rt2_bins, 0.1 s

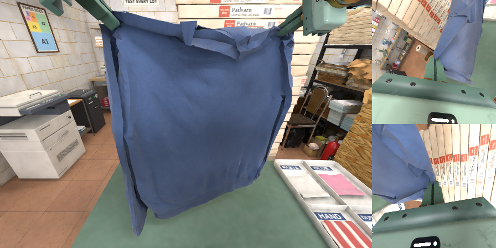R 590 -252 1543, 90 17 -41, 40 6 91, 3. L 446 133 1547, 79 -31 -53, -61 -34 -72, 3. Base. Head 0 27. Camera 129 0 1503, 89 0 -46, 0 -100 0

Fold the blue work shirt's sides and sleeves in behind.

0 133 125 128 125 127 130 251 122 119 127 122 132 128 252 128 128 128 128 128
